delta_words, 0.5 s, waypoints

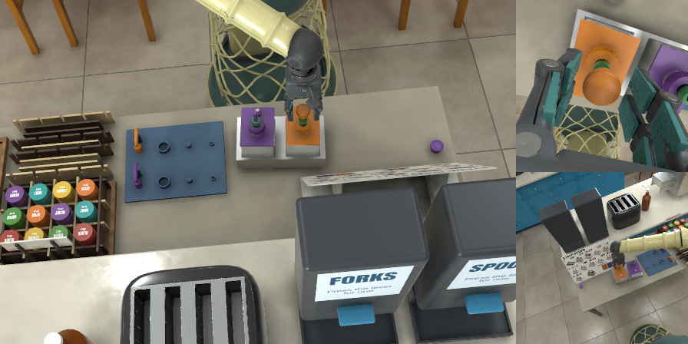R 43 1273 821, 1 100 -1, -100 1 0, 50. Camera 2289, -5 89 45, 100 5 0

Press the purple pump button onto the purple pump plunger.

R right 89 up 22 near 1 tipaway 0 open 3
